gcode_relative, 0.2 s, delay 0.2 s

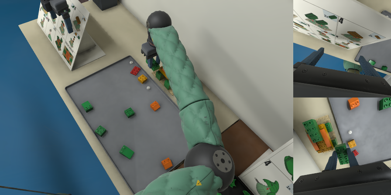R 867 108 894, 0 0 -100, -98 22 0, 30. L 671 466 996, 0 0 -100, 0 -100 0, 110. Camera 383 -284 1594, 41 35 -84, 71 -70 5

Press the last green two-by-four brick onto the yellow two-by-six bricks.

T1 G91 G1 X15.5 Y-6.6 Z-11.7 A-0.2 B-0.1 C1.1 S0.0
T2 G91 G1 X-0.1 Y0.1 Z0.0
